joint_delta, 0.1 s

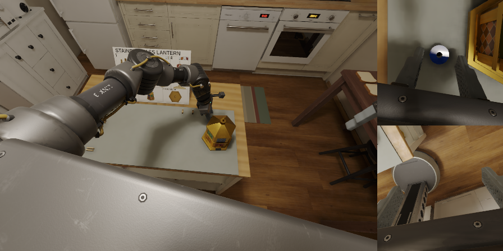R joints -26 135 30 127 -60 28 157, 403 -378 433, 0 0 -100, 0 -100 0, 110. L joints 75 1 -118 49 -42 17 -120, 607 24 57, 1 -34 -94, -100 -5 1, 45. Torso joints 871. Base. Head 15 59. Camera 115 17 750, 49 13 -86, 26 -97 0

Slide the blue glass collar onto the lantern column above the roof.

L476482486454516514487500 B500500500 E499500
